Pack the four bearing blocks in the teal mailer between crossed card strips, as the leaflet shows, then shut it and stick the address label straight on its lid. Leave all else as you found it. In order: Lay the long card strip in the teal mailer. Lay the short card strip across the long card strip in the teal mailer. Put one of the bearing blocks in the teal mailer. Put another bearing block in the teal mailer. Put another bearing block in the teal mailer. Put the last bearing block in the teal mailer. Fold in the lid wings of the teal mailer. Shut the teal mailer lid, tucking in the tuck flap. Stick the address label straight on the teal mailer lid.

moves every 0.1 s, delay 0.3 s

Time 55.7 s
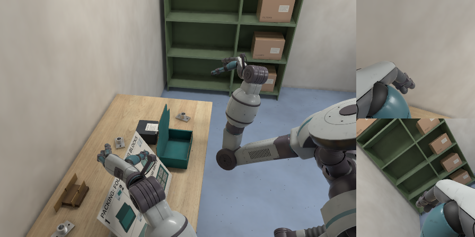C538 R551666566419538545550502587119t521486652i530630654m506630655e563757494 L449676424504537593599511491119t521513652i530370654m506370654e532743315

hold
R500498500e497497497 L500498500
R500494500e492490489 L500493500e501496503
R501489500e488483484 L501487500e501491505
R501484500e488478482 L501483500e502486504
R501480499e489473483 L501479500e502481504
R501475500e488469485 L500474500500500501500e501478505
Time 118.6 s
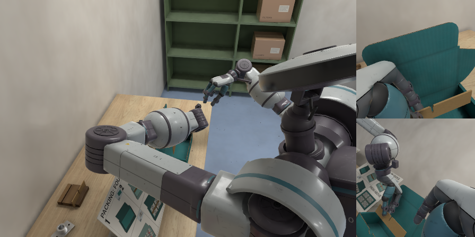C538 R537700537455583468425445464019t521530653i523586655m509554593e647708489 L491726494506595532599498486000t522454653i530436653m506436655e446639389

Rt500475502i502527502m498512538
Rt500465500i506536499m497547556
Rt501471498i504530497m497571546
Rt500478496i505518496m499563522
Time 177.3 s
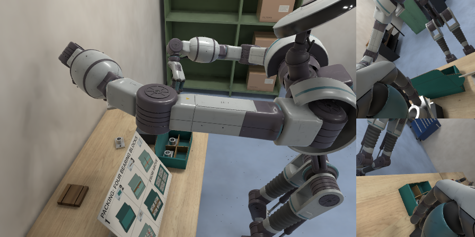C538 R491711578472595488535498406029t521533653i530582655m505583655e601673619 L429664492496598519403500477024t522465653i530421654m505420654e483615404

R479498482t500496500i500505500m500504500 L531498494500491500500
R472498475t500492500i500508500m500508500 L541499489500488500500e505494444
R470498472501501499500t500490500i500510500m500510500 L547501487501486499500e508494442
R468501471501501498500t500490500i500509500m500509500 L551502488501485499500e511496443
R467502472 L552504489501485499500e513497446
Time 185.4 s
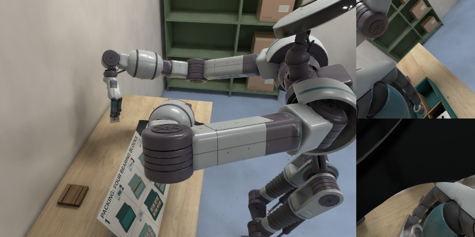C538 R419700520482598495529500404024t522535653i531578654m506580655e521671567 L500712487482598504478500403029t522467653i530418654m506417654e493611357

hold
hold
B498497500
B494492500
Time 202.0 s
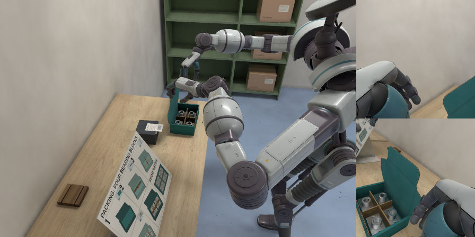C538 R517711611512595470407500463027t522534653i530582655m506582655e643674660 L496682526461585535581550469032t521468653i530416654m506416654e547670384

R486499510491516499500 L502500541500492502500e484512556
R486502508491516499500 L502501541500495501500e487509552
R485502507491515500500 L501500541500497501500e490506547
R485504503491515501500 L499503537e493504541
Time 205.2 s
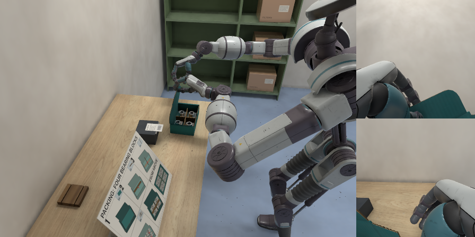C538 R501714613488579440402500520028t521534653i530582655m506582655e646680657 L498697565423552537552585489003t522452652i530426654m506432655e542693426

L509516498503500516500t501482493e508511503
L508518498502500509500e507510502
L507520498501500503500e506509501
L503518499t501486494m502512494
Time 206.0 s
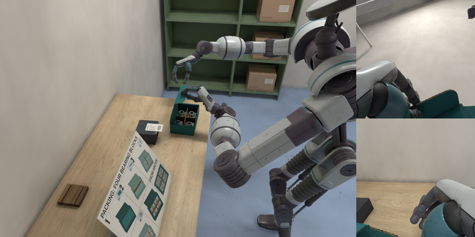C538 R501714613488579440402500520028t521534653i530582655m506582655e646680657 L506705563411521540521598495000t522448651i530430653m506431655e549703426

hold
L498506500t500492497i500504499m500506497
L497507500t501500500i501500500m500501500
L497508500t500501500m500499500
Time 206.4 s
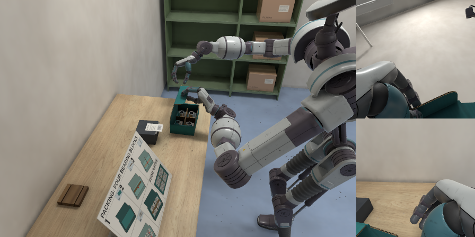C538 R501714613488579440402500520028t521534653i530582655m506582655e646680657 L506706563411521540521598495000t522449652i529431652m506431655e550704426

L499508500i500499500
L504509499499500496500t500501499m500501499
L508510498498500493500t500501500i499500499m500501499
L506510499498500489500t500506500i500496499m500498498e502502497
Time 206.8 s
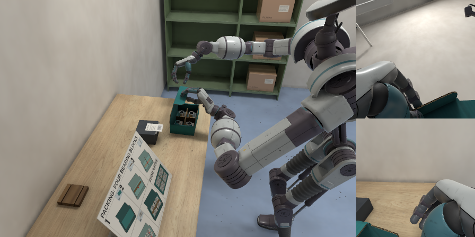C538 R501714613488579440402500520028t521534653i530582655m506582655e646680657 L506708563411521540521598495002t522451652i531429653m506428656e550704426

L500512500497500485500t500513501i500489500m500493498e501500497
L497512501496500482500t499515501i500484501m500493497e500499497
L497510498496500481500t499510501i500489502e500498494
L504503486498502481500i500496502m500505497e501496480
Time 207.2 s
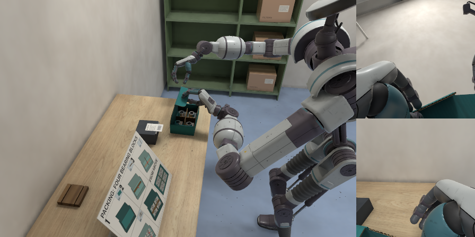C538 R501714613488579440402500520028t521534653i530582655m506582655e646680657 L509711562414532539532594493011t522454652i530426652m506420656e551705425

L510494471501503480500i500502501m500509497e502491465
L508488464503503480500i500504500m500509498e501486457
L501485463503504481500m500507499e500480456
L493487464503504482500i500503500m500506500e500475455
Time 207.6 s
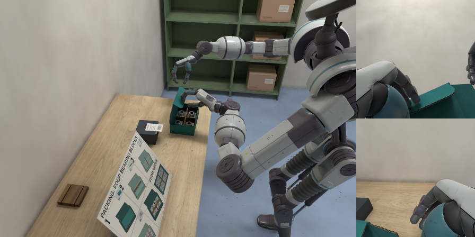C538 R501714613488579440402500520028t521534653i530582655m506582655e646680657 L511714557429557540559580489033t521467653i530414655m506413654e552703416

L487486466503504482500m500502501e499470456
L482487469503504482500m500498501e499467459
L478489471502504482500m500497501e499465462
L474491473502504482500e499464466
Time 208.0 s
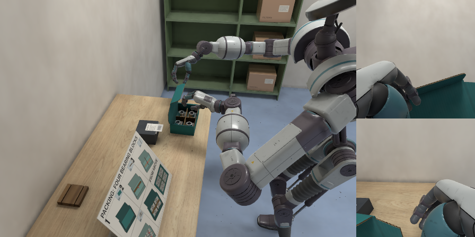C538 R501714613488579440402500520028t521534653i530582655m506582655e646680657 L510708541449572547578562489027t521467653i530418655m506421653e552693397

L470493475503504482500e499464470
L467497479503504482500
L467500481503504482500
L467505484503504482500
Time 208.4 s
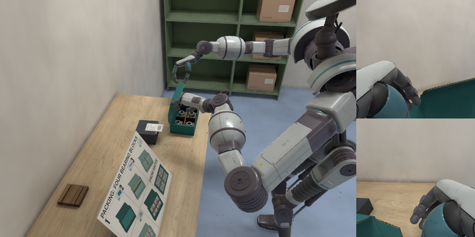C538 R501714613488579440402500520028t521534653i530582655m506582655e646680657 L500705530472580553591540487028t521467653i530418655m506418654e552678382

L467511487503504482500
L468518490503503482500e491478501
L471521493502503483500
L482514497501502490500
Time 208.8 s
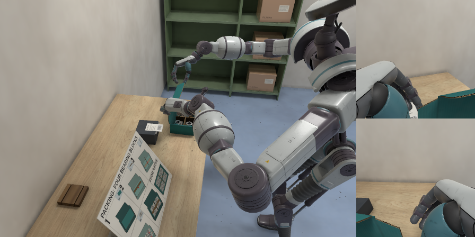C538 R501714613488579440402500520028t521534653i530582655m506582655e646680657 L489706523495582557597518483028t521467653i530418655m506418654e551669377

L494506499
L500501499500500500500
hold
hold
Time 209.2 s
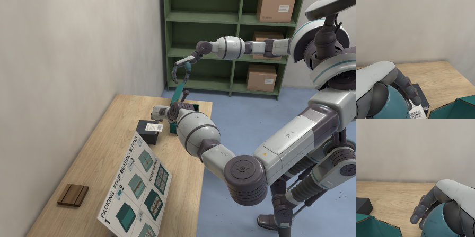C538 R500714613488579440402500520028t521534653i530582655m506582655e646680657 L480713521513579560598500479028t521467653i530418655m506418654e548661378

hold
hold
L500501501
hold
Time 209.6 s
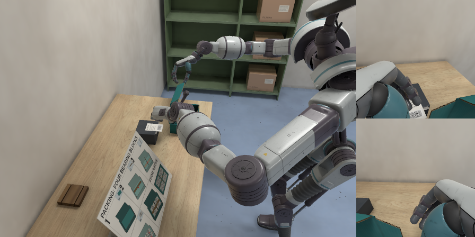C538 R501714613488579440402500520028t521534653i530582655m506582655e646680657 L480712521513579560598500479028t521467653i530418655m506418654e548661378

L500501500
hold
hold
hold
R496505488t500504500i500496500m500496500 L504504511t500497501i500504500m500502501
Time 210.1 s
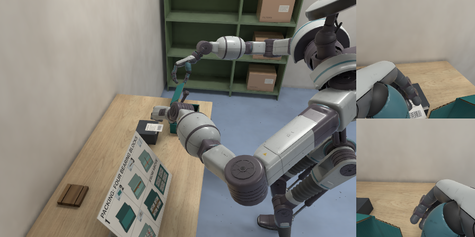C538 R501714613488579440402500520028t521534653i530582655m506582655e646680657 L480713521513579560598500479028t521467653i530418655m506418654e548662378

R493509476500499499500t500506500i500494500m500495500 L508508521500499500500t500496501i500506500m500504501
R493510473i500494500m500495500 L508509524t500495500m500504500
R495505478t500505500i500494500m500495500 L505506521t500493500i500506500m500506500
R498503485t500505500i500494500m500495500 L503503514t500494500i500506500m500506500e495503511
R499502491t500505500i500494500m500495500 L503501508t500495500i500506500
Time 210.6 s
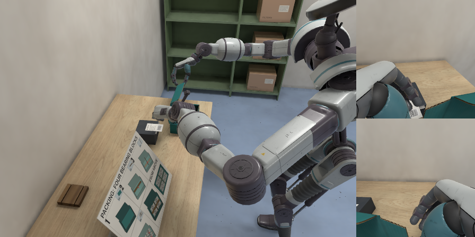C538 R499716608489579440402500519022t522536654i530579655m506579655e644683655 L482714525513579560598500480024t521465654i530421655m506419655e546665381

Rt500505500i500493500m500495500 L501500504t500494500i500506500m500506500
R500501499500501500500t500505500i500493500m500495500 L501502502500499500500t500494500i500506500m500506500
R501500500500508500500t500505500i500494500m500495500 L502501501500492500500t500494500i500506500m500506500
R503500499499515500500t500505500m500495500 L504500500500485500500t500494499i500502499m500506499
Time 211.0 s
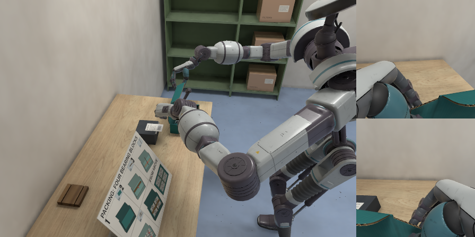C538 R498718601489579440402501519009t522543654i530572655m506573655e642686654 L483716532512579560598500480010t521458654i530428655m506426655e544667386

R505500497499518500500t500506498i499495498m500499499 L505500500500481500500t501495498i500504498m500501499
R505500496500519500500t501513495i499491496m500497497 L506500501500480500500t501489496i499508497m500503498e502520512
R505501495500519500500t502518492i499488494m500495496 L506500502500480500500t502483493i499512495m500505496e500517515
R506501494500519500500t503517493i500489495 L506500502499481501500t503482493m500507496e499517518
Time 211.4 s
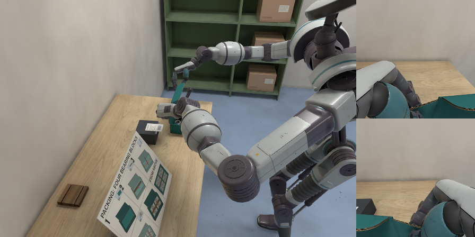C538 R498718601482579441405501530001t522546654i530566656m506568655e644686654 L484716532506579561600500491000t521453654i530433655m506432655e546671387

R507500494501519500500t503517494i500489496m500492497 L508500502499481501500i500511496m500508496e498517522
R507500493500520500500 L510499503500480500500e497517525
R507500492500520500500e497526481 L510499504500480500500t504483494
R508501490500519499500 L511500506499481500500
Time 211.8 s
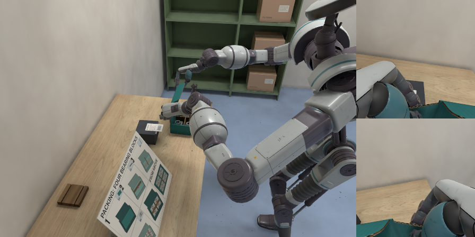C538 R500718600464579450419501559000t520548652i530564654m506569654e649695649 L485717532485579560597500524000t520451653i529435654m506430655e546681395

R508501489500519499500 L512499508499481500500
R508501488500518500500 L512500509499482500500
R507501487500511500500t503517495i499487495 L511500509499488500500
R505501488 L510499509e497503516
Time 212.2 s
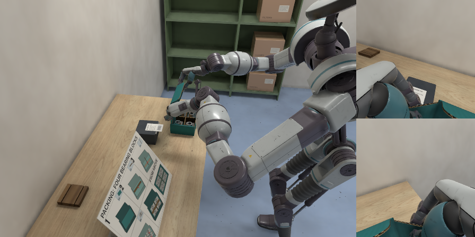C538 R503717598451579463440501580000t521548653i531565655m505568654e648706640 L489716533469579553586500551000t520451653i530435655m505430655e545689407

R503501491500500499500 L507499507e497499507
hold
Rm501497499 Li499514494m501503499
hold
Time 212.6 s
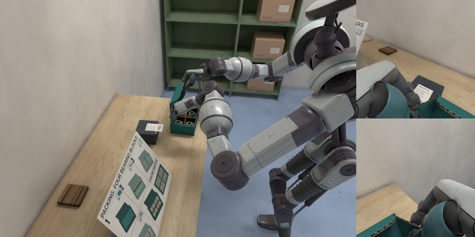C538 R505717595446579470452500588000t522549653i531568656m505566654e646711636 L493716535461579548578500563000t521451653i530432655m505434653e544691415

R500501496t501512496i498488496m500498499 L502500503t502487496i499511496m500502499
R503501494t500504499i499496499m500499500 L505500504t501496499i500504499m500501499
R505501491t500499500i501500500m499500500 L508500505t500501500i501500500m499500500
R505502490i501500500m500501500 L509500506m500499500
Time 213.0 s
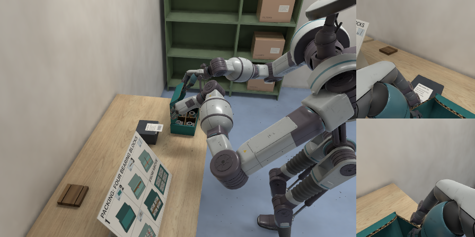C538 R505717594446579470452500588000t523549653i531568656m506566654e646712635 L493716536461579547578500563000t522451653i530432655m506434654e544691415

R505502490 L508500507t499501500i500501500
R504503489t499500500i500498499m500502500 L508501508i499502499m500498500
R504503488t499498499i500499498m500504499 L508501509500501500500t499503500i499501499m500496500
R503503488500496499500t498494499i499503497m500507500e500499502 L507502509500504500500t499506499i500496498m500493500
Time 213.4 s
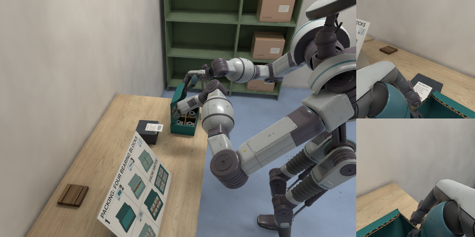C538 R508717591446579470452500588003t523546654i531573657m506566654e647712635 L496716537461579547578500563003t522454653i531427657m506433653e544693417

R502502491500492499500t498490499i499508498m500510501e503492508 L505501506500507500500t499511499i500490499m500489501e498496494
R504500501500487500500t497487499i499506496m500512501e514479521 L503498496500512500500t499514499i500489498m500488501e500489475
R508497513500483500500t498487499i499507495m500512500 L502495484500517499500t499514499i500490496m500488501e504483456
R508496524500481500500t500490500i499507496m500512500 L498495474500520499500t500509500i500492496m500490500e508479443
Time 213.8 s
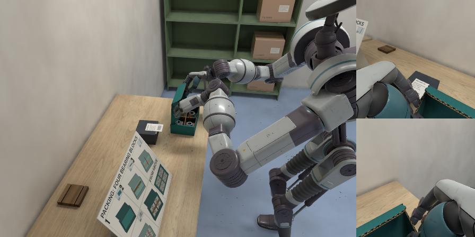C538 R509718588448579468448500585017t522540653i531582656m506573654e648712635 L499717540463579549581501559017t522460653i530419656m506426654e544693417

R505496530499480500500t500496501i499507498m500507501 L492496470501520500500t500503501i500495497e511476440
R497498532499480500500t501499501i500502502 L484499471501520500500i500500501e513474444
R489497532500480500500i500498503m500501500 L477499476501520499500i500503502e511472453
R482497527500480500500 L473499483501520499500i500504502
